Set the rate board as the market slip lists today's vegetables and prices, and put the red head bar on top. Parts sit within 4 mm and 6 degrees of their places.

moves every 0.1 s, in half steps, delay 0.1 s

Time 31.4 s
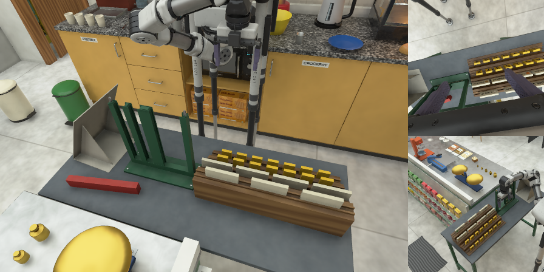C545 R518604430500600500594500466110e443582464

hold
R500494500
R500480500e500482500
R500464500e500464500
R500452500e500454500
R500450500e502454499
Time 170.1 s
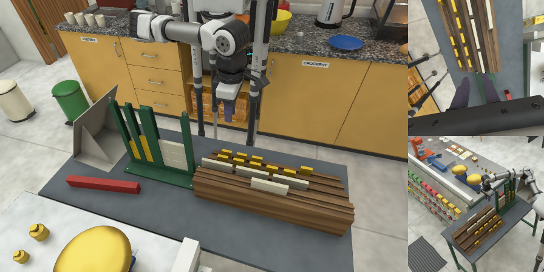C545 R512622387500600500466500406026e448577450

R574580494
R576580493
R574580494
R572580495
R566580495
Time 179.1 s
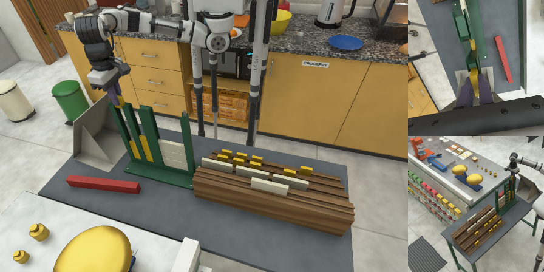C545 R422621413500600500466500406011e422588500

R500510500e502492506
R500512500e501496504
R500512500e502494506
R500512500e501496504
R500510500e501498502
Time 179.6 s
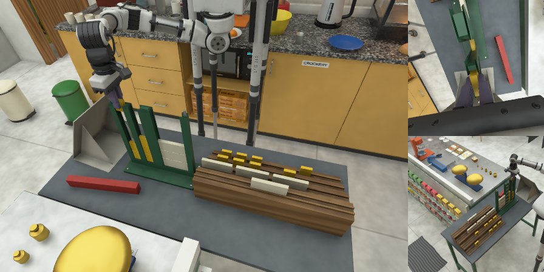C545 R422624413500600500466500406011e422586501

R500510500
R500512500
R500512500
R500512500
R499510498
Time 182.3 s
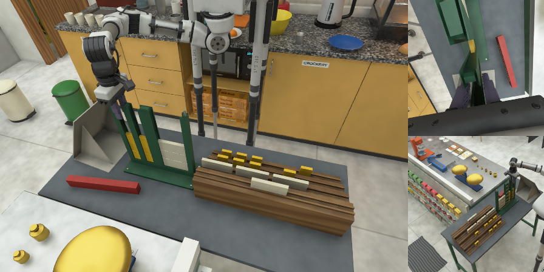C545 R422633413500600500466500406026e421589502

R498462501
R500450500
R502444499
R504446499
R502454499
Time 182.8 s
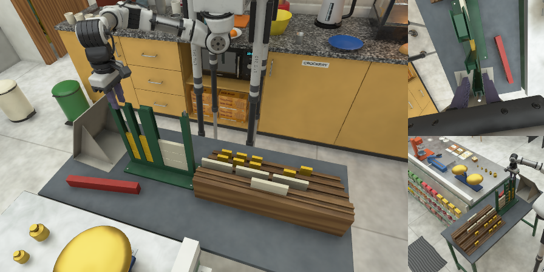C545 R422621413500600500466500406026e423584501

R502468499
R500480500
hold
hold
hold
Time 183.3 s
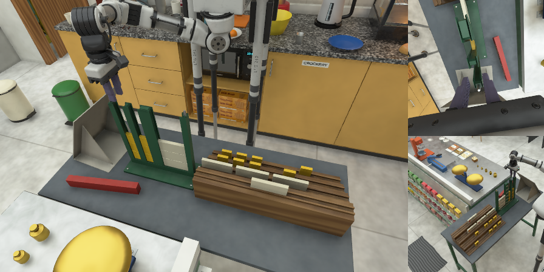C545 R423615413500600500466500406026e424581500

R504498499
R508494497
R519490494
R530488490
R541486484
R551486481
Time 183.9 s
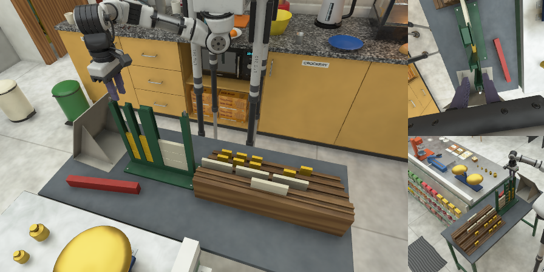C545 R426613412500600500466500406026e425580498

R564490476
R576496474
R588498472
R593500471
R599500469
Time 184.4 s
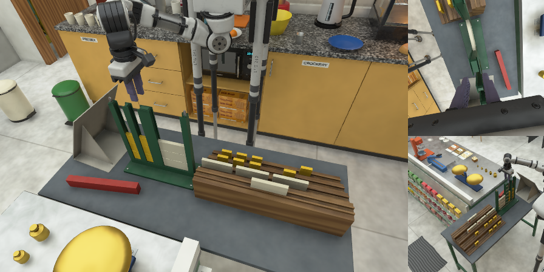C545 R444611405500600500466500406026e427576491

R600502466
R602502464
R604502463e524498435
R602500465e524510428
R599500469e529506431
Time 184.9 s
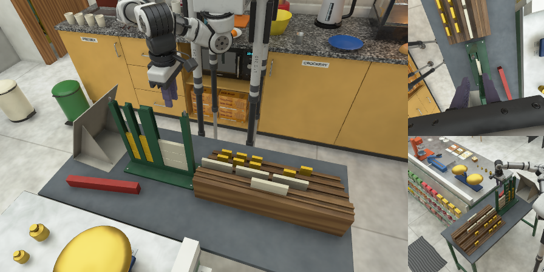C545 R471611396500600500466500406026e433573476

R589504470
R580506473
R568514475
R556522477
R546532480
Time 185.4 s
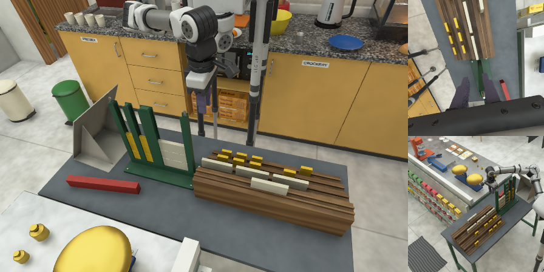C545 R494613389500600501466500406026e442573460

R541538484
R532546489
R524552490
R515564495
R509576497
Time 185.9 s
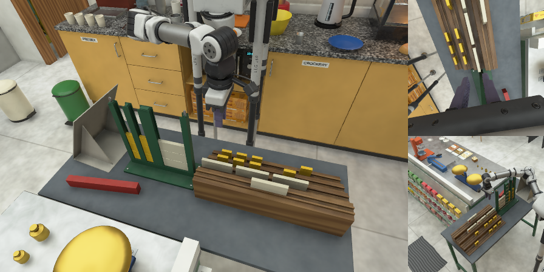C545 R504624385500600501466500406026e446577453

R504588499
R501596497
R500592500
R498584501
R500572500
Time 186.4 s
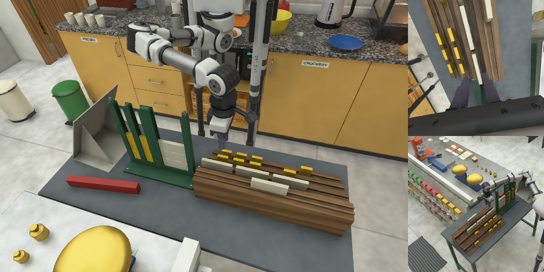C545 R505647384500600501466500406026e443587450

R502562499
R500550500
R498538501
R500524500
R500514500
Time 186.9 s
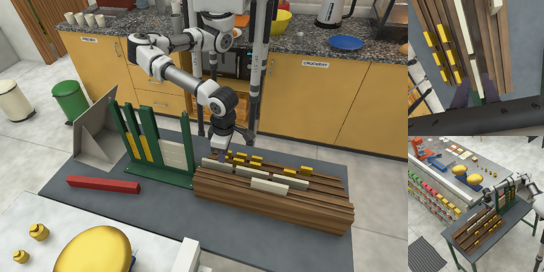C545 R505662384500600500466500406026e442594448

R500506500
R500502500
hold
hold
Re503480503
Re512452504
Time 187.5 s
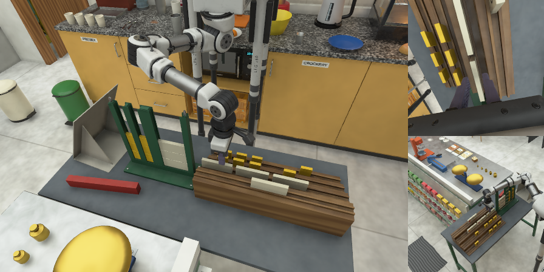C545 R505664384500600500466500406026e442595448

Re519434506
Re525428506
R500500500e531430504
Re535432505
Re537438504
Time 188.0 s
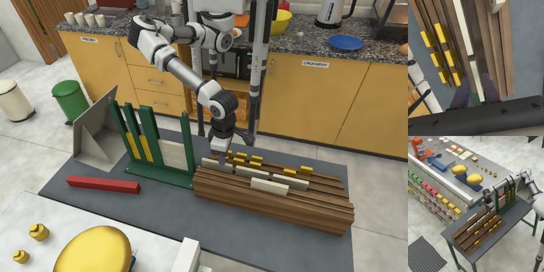C545 R505664384500600500466500406026e448579449

Re531452504
R500498500
hold
hold
hold
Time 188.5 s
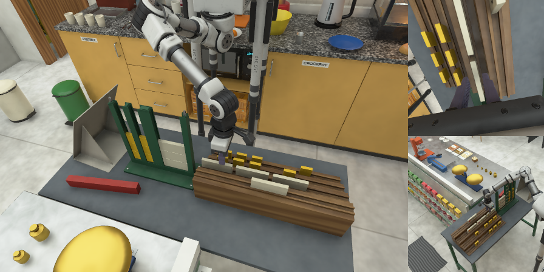C545 R505664384500600500466500406026e454570450

R500506500
R500514500e488520496
R501526502e480536492
R501536502e479548488
R501542502e477554489
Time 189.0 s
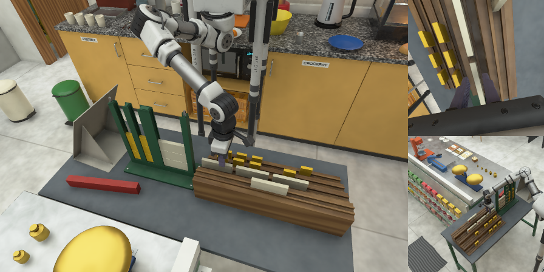C545 R505668385500600500466500406026e451574449

R500540500e480554490
R502530499e485544492
R502520499e490530495
Re495516497
R500502500
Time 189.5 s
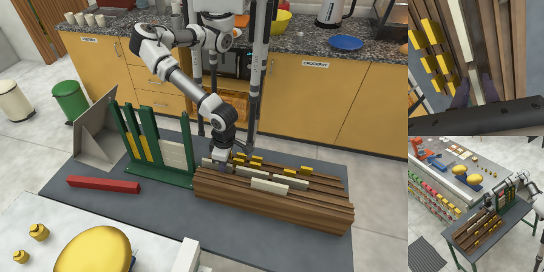C545 R505676385500600500466500406026e447586446

hold
R500500500500500500474
hold
hold
hold
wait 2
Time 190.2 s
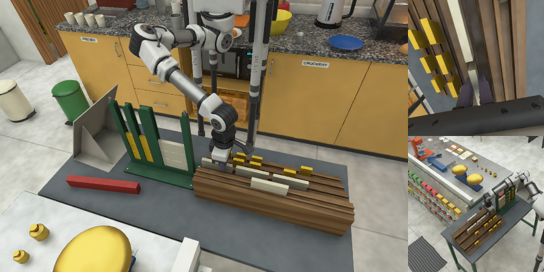C545 R505676384500600500466500406012e447586446

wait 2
R500496500
R500488500
R500478500
R500470500e492500507
R498460501e488508508
R498450501e489504510
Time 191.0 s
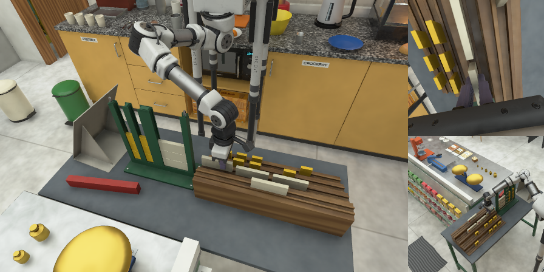C545 R505672384500600500466500406011e446586447

R502436499e489504510
R502424499e491496511
R499412498e498482511
R499400496e499486509
R499394498e503482508
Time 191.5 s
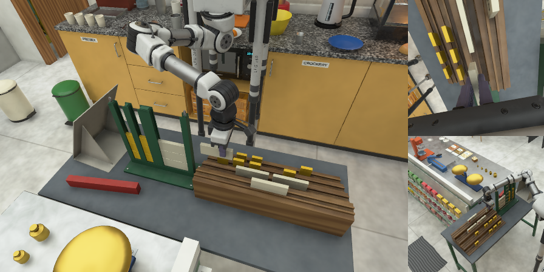C545 R505654384500600500466500406011e444585450

R500394500e505486503
R503392503e508484499
R503394503e513476500
R501402502
R498414501
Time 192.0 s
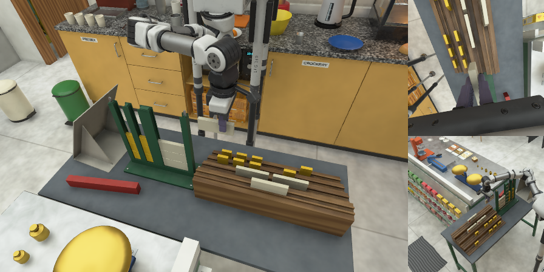C545 R505625385500600500466500406011e445580451

R492426501
R484436503
R475446508
R468458511
R458468514
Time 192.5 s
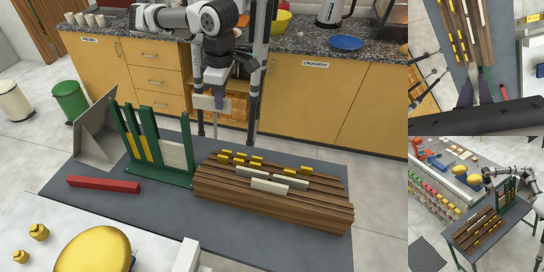C545 R502606386500600500466500406011e448572453

R448476515
R439484519
R430492524
R424498526
R424502526
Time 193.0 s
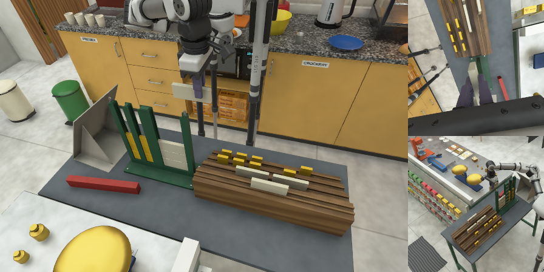C545 R488600390500600500466500406011e442572462

R432504523
R443508519
R456516515e482500535
R465524510e485500530
R475532508
